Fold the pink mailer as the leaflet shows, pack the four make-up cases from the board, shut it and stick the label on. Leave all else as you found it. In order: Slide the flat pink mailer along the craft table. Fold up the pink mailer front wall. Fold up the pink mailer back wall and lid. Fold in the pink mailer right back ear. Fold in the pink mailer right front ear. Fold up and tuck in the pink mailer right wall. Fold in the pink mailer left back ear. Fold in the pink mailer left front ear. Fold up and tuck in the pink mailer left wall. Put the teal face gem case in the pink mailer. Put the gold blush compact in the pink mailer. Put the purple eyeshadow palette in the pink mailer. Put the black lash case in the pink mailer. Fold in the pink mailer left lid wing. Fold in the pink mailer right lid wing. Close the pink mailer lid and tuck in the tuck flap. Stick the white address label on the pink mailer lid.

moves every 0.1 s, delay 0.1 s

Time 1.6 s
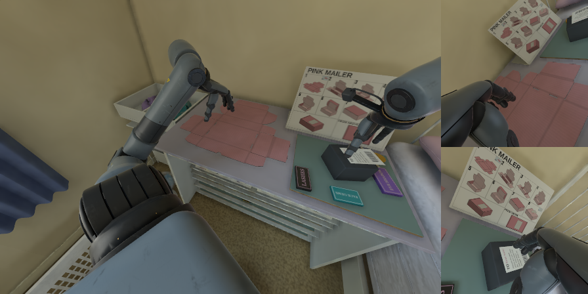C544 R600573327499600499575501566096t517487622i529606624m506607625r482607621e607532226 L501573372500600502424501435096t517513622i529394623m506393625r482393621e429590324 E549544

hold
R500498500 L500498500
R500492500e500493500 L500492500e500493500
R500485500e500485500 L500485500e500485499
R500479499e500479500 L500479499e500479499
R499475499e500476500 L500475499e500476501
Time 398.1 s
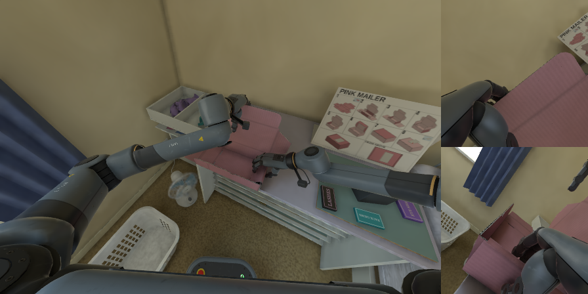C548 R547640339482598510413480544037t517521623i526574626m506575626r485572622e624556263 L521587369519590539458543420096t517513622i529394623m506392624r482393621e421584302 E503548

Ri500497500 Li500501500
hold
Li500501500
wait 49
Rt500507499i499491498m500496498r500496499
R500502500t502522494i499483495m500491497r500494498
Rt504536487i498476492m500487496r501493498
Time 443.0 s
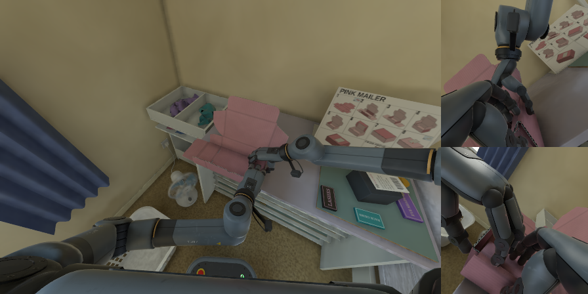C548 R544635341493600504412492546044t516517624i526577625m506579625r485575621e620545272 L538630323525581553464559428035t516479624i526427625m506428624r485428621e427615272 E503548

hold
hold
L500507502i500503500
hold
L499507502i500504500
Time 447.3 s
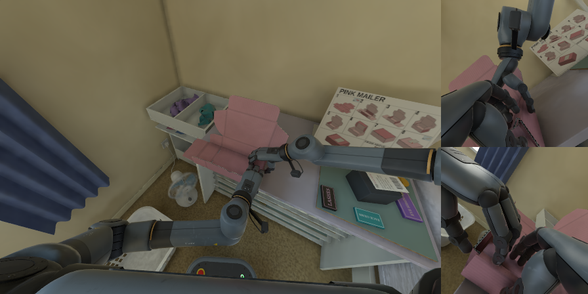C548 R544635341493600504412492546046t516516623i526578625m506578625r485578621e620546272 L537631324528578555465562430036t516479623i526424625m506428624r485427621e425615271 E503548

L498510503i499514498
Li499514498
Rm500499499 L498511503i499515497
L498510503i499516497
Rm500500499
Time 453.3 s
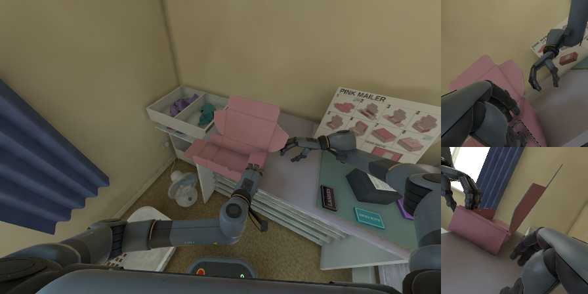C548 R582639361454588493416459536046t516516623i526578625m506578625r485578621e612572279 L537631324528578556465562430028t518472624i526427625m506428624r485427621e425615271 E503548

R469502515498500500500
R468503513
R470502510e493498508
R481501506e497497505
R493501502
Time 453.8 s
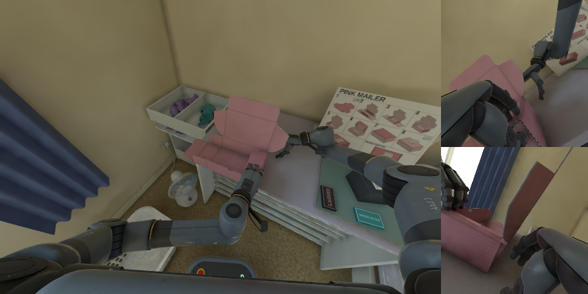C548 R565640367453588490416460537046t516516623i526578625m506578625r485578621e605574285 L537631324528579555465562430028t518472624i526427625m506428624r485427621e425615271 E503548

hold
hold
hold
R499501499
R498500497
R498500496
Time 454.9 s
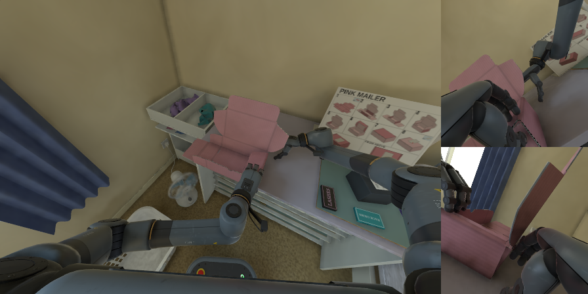C548 R564640364454588491416460537046t516516623i526578625m506578625r485578621e608572283 L537631324528578556465562430028t518472624i526427625m506428624r485427621e425615271 E503548

R498501496
R498501496
hold
R499501499
Ri500500499
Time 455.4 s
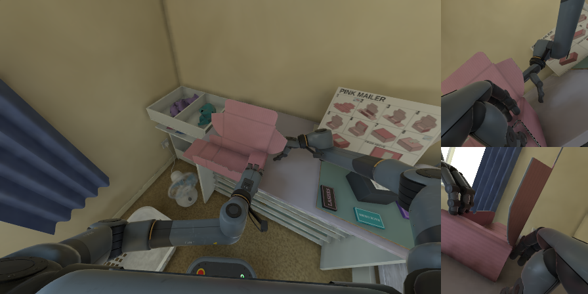C548 R563640362453588491417460538046t516516623i526578625m506578625r485578621e610571282 L537631324528578556465562430028t518472624i526427625m506428624r485427621e425615271 E503548

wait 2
L498512501
L497515501
L497516501t500498500
Ri500499501 L497517502t501496500
L497518502
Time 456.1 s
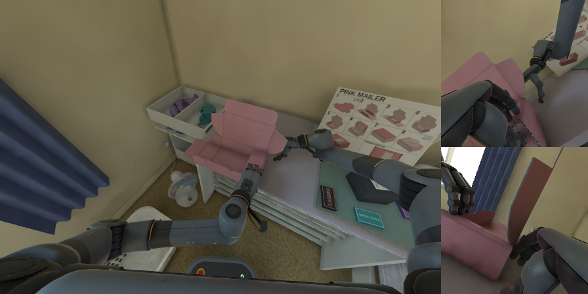C548 R563640363454588491417460538046t516516623i526579624m506578625r485578621e610571282 L537631324528578556465563430028t518472624i526426625m506428624r485427621e425615271 E503548

L497518502t501496499
L497518503
L497519503
Lt500498500
Ri500501500 L498519503
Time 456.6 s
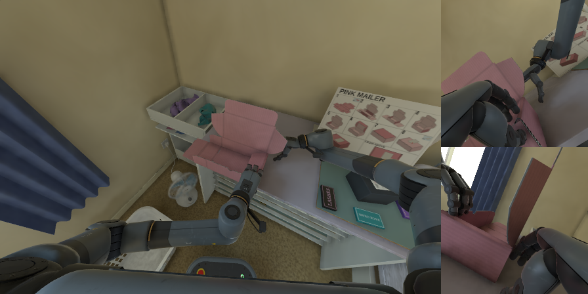C548 R563639363454588491417460538046t516516623i526578625m506578625r485578621e610571282 L536631324529577556466563431026t519469623i526424625m506428624r485427621e424615271 E503548

L498519503
L498519503
L498518503
L498519503
hold
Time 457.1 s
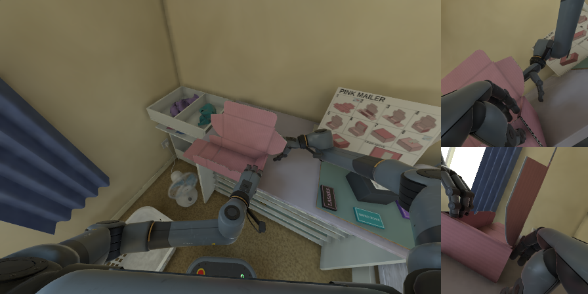C548 R563640362454588491417460538046t516516623i526578625m506578625r485578621e610571282 L536632324529577557466564431025t519467624i526424625m506428624r485427621e424615271 E503548

L498520504
hold
L498520504
L498520504
Ri500501499
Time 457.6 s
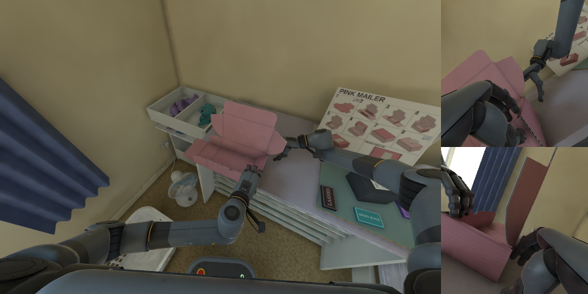C548 R563639363454588491416460538046t516516623i526578625m506578625r485578621e610571282 L536633325529577557466564431025t519467624i526424625m506428624r485427621e424615271 E503548

L498521504
hold
hold
hold
hold
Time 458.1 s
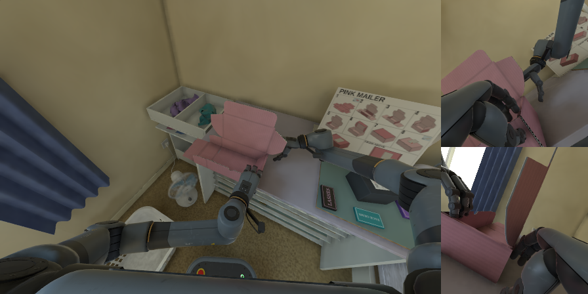C548 R563639363454588491416460538046t516516623i526578624m506578625r485578621e610571282 L536633324530577557466564431025t519467624i526423625m506428624r485427621e424615271 E503548

Ri500500501
hold
hold
R514502504
R527502504
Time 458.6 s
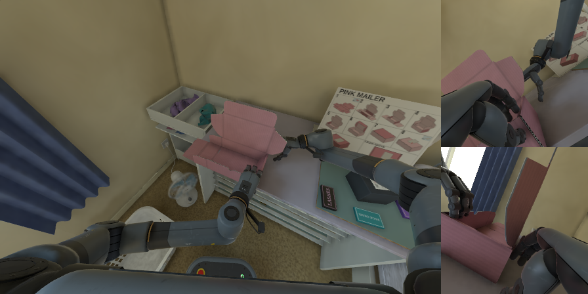C548 R563639363454588491416460537046t516516623i526578625m506578625r485578621e610571282 L536633324530577557466564431025t519467624i526423625m506428624r485427621e424615271 E503548

R532500499501501500500
R530500492503501499500
R530499488504501499500
R528499487504501499500
R522495484505502498500
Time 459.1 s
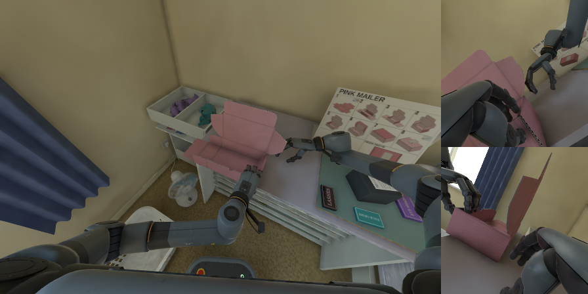C548 R579638359455589496417459537046t516516623i526578625m506578625r485578621e614570278 L536633325530577557466564431025t519467624i526423625m506428624r485427621e424615271 E503548

R515493478505502498500
R510490474506503498500
R505489473506503498500
R496489474505503497500
R488490477503504497500
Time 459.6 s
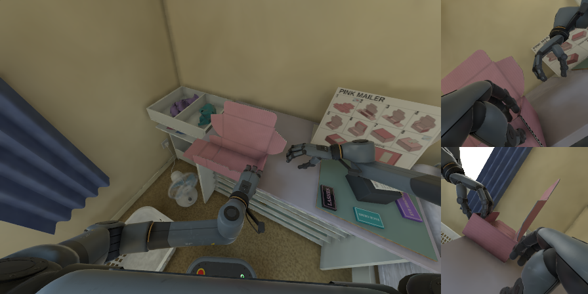C548 R585632345459591509416459536046t516516623i526578625m506578625r485578621e625560261 L536633325530577557466564431025t519467624i526423625m506428624r485427621e424615271 E503548

R483491478502504497500
R480491479502503496500
R478493484501502496500 L498521504
R476493491500502497500
R473495500499501497500
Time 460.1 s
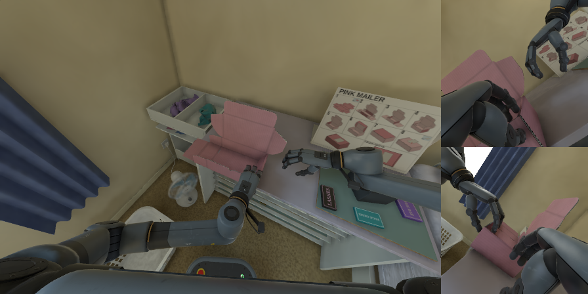C548 R574627334467593515416464540046t516516623i526578625m506578625r485578621e629548247 L536633325530577557466564431026t519467624i526422625m506428624r485427621e424615271 E503548

R470497507498500497500
R509504502500500501500 L499520505
R523505499
hold
hold
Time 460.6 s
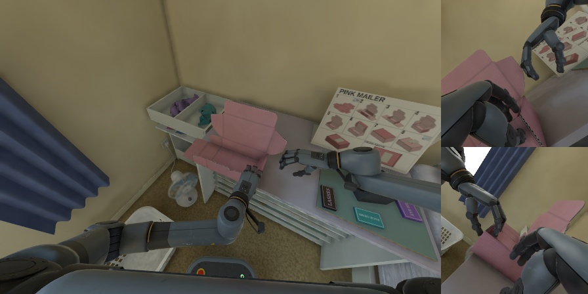C548 R572626333469594516416465541046t516516623i526578625m506578625r485578621e629546246 L536633325530577557466564431026t518467624i526422625m506428624r485427621e424615271 E503548

hold
hold
hold
R488500506499500499500
R474498509498500497500
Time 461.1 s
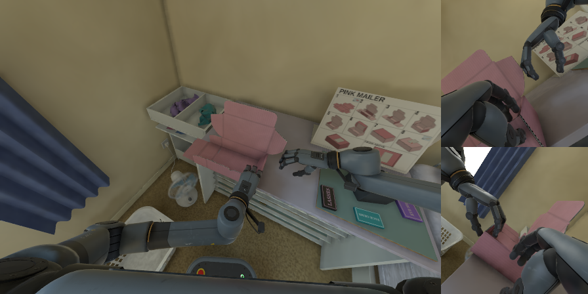C548 R571626334469594515416465541046t516516623i526578625m506578625r485578621e629546246 L536633325530577557466564431026t518467624i526422625m506428624r485427621e424615271 E503548

R468497511498500497500
R470497511498500497500 L498521505
R471500513497500496500
R471503515497500496500
R471505517498500496500
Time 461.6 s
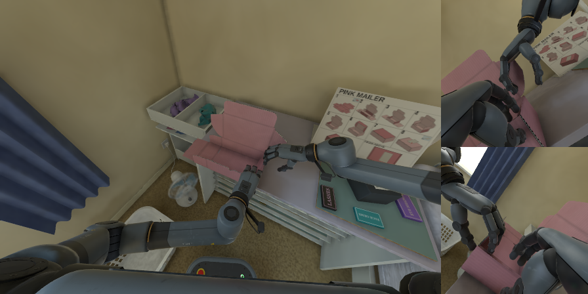C548 R555624339475596512413473542046t516516623i526578625m506578625r485578621e628549254 L536633325530576557466564431026t518467624i526422625m506428624r485427621e424615271 E503548

R473505516498500497500
R484504510499500498500
R496502505
hold
hold
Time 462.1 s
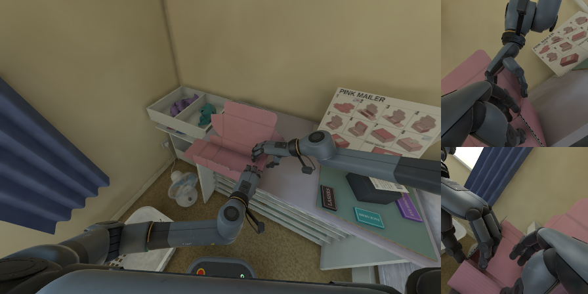C548 R546625343480597510412477543046t516516623i526578625m506578625r485578621e624550265 L536633325530576557466564431026t518467624i526422625m506428624r485427621e424615271 E503548

hold
hold
R501503504
R502504505
hold
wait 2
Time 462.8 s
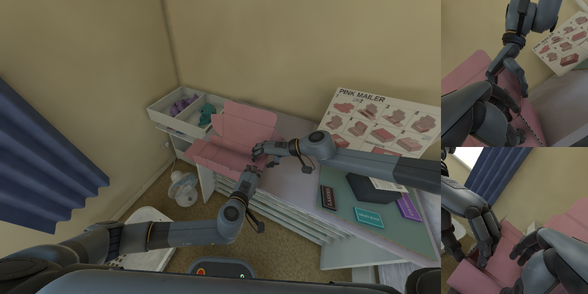C548 R546626343480597510412477542046t516516623i526578625m506578625r485578621e624551265 L536633325530576557466564431026t518467624i526422625m506428624r485427621e424615271 E503548

R502510503499500499500
R503517502498500498500
R504520502498500497500
R504519502498500497500
R502519502498500497500
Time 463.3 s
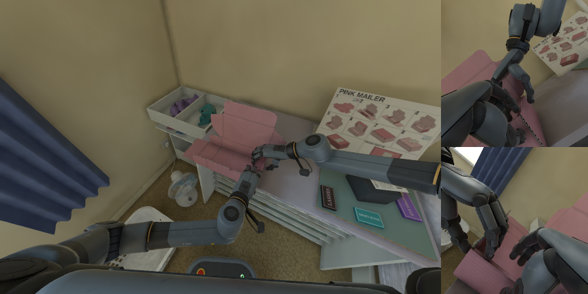C548 R547632343483598508412481543046t516516623i526578625m506578625r485578621e624552266 L536633325530576557466564431026t518467624i526422625m506428624r485427621e424615271 E503548

R502519502498500497500
R502519502498500497500
R502518502498500497500
R501512502
R501506502
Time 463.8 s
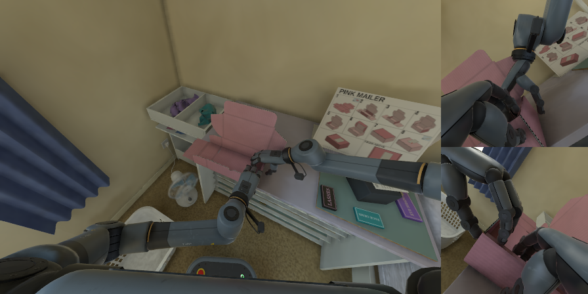C548 R548641343488599505411487543046t516516623i526578625m506578625r485578621e622555270 L536633325530576557466564431026t518467624i526422625m506428624r485427621e424615271 E503548

hold
hold
hold
L499518504
L499515504
L499514504
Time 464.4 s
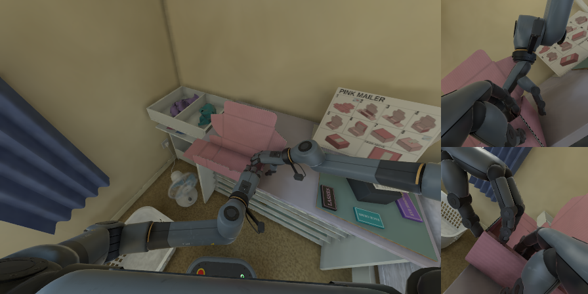C548 R548641343488599505411487543046t516516623i526578625m506578625r485578621e622555270 L536633325530577557466564431026t518467624i526422625m506428624r485427621e424615270 E503548

L499513504
L498513504
L498512503
L498512503
hold
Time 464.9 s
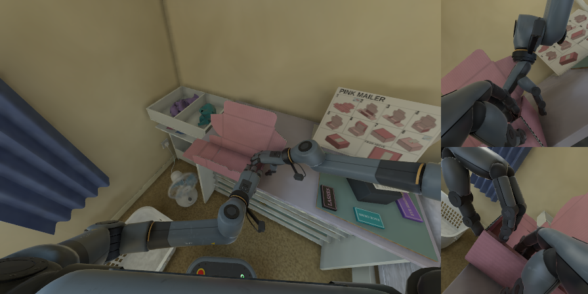C548 R547641342488599505411487543046t516516623i526578625m506578625r485578621e621555270 L536632325529578556465563430026t518468624i526424625m506428624r485427621e424615270 E503548

L498511503
hold
hold
hold
R500500501t500505500i499495500m500494500r500496500
R500499501500500500500 L498511502
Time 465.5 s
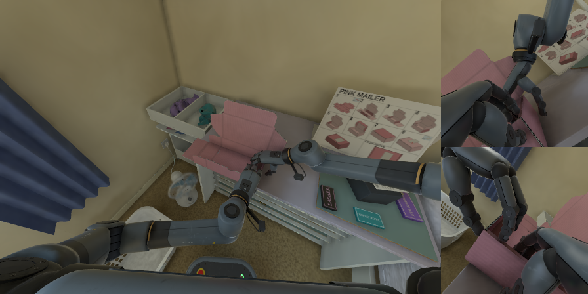C548 R548641342488599505411487543046t516516623i526578625m506578625r485578621e621555270 L536632325528578556465562430026t518469624i526425625m506428624r485427621e424615270 E503548

Ri499494500m500494500r500496500
Rt500504500i499494500m500494500r500496500
Rt500504500i499494500m500494500r500496500
Ri499494499m500494499r500496500
Rt500504500i499494499m500499499r500496500
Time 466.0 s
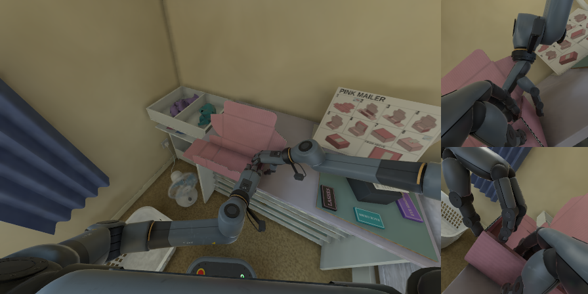C548 R547641342488599505411487543029t516523623i525569625m506568625r485571621e621555270 L536632325528578555465562430026t518469624i526426625m506428624r485427621e424615270 E503548

R501501501t500504500i500499500r500496500
Rt500504500r500496500
Rt500504500r500496500
Rt500504500r500496500 L497511502
Rt500504500r500501500
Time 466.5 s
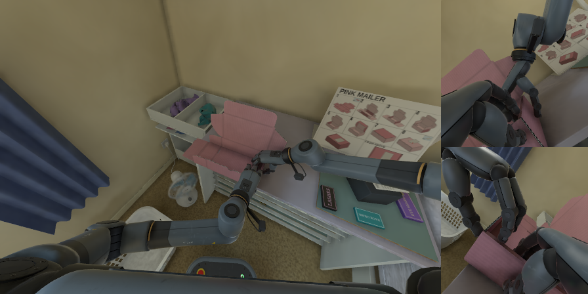C548 R547641342488599505411487543023t517528624i525568625m506568624r486566621e621555270 L536632325528578555465562430026t518469624i526426625m506428624r485427621e424615270 E503548

Rt500504500
Rt501500500i500498500r500499500
Rt502513496i499490497m500496499r500498499
Rt503527489i499482494m500491497r500496499
Rt505536482i498476491m500488496r500494498
Ri498478492
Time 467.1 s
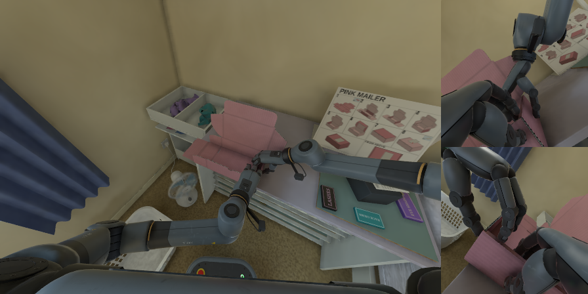C548 R548641342488599505411487543017t517533623i525566624m506567624r486566621e621555270 L536632325528578555465562430025t518469624i526426625m506428624r485427621e424615270 E503548

Rt505534483i498478492
hold
hold
L497511502
hold
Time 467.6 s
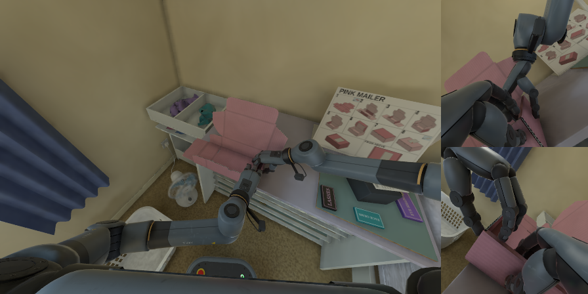C548 R548641342488599505411487543014t517534622i525565624m506565624r486565620e621555269 L536632325528578555465562430025t518469624i526426625m506428624r485427621e424615270 E503548

hold
hold
hold
hold
hold
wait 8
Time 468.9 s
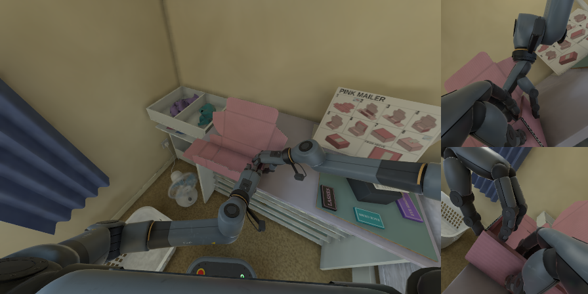C548 R548641342488599505411487543014t517534622i525564624m506565624r486565620e621555269 L535632325528578555465562430025t518469624i526426625m506428624r485427621e424615271 E503548

hold
L498511502
L498510502
L498508502
L498506502
R500501501500500499500 L498505501
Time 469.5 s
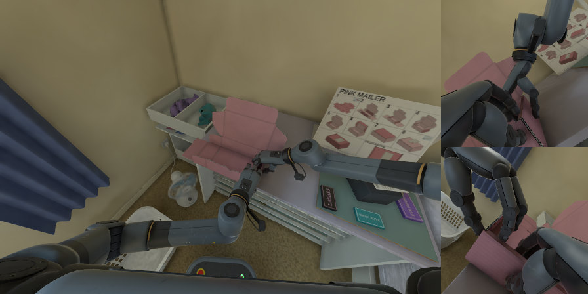C548 R547641342488599505411487543014t517534622i525564624m506565624r486564620e621555269 L535632325528579555465562430025t518469624i526427625m506428624r485427621e424615270 E503548

L498504501
hold
R500500501500500500500 L498504501
L498504500
L498504500i499514496
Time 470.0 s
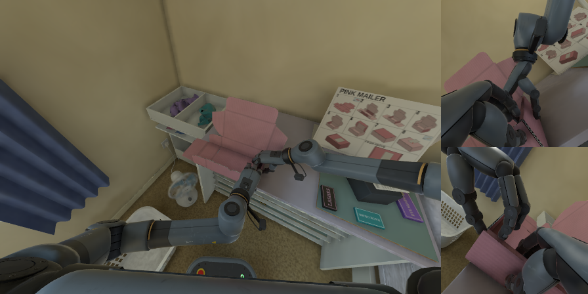C548 R547641342488599506411487543012t517535622i525564624m506564623r486564620e621554269 L535631325527579555465561429024t518470624i526431624m506428624r485427621e424615270 E503548

L498504500
L498503500
Li499512497
hold
L499503500
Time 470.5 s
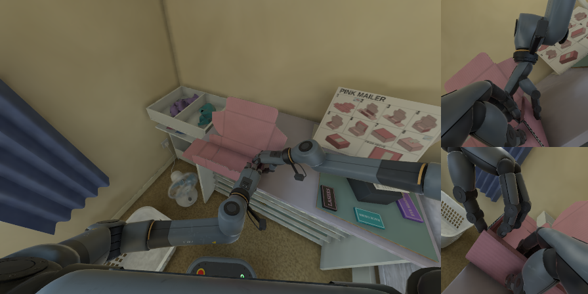C548 R548641342488599506411487543011t517535622i525563624m506563623r486563620e621554269 L535630325527579555465561429022t518469624i525434624m506428624r485427621e424615270 E503548

hold
L499503501
hold
L499502500
Rt505533484i498480492m500491497r500497500
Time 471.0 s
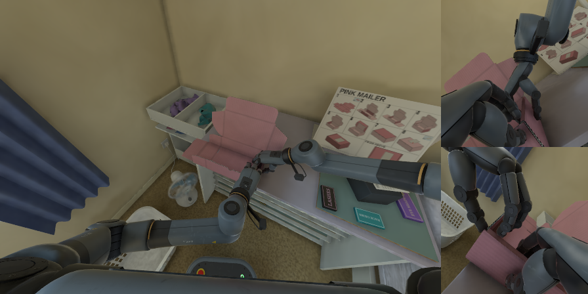C548 R548641342488599506411487543010t517536622i525562624m506563623r486563620e621554269 L535630325527580554464560429021t518469624i525435624m506428624r485427621e424615270 E503548

R500500501
hold
Rr500496499 L499503500
hold
hold
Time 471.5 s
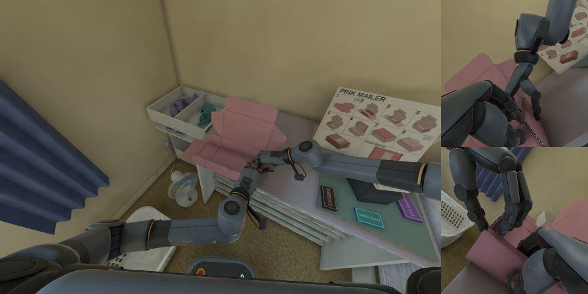C548 R548641342489599506411487543007t516537622i525561623m506562623r486562620e621554269 L535630325526580554465560429020t518469624i525436623m506428624r485427621e424615270 E503548

hold
L499502500
hold
Rt505532484i499482493m500492497r500496499 L500504500
L501507499
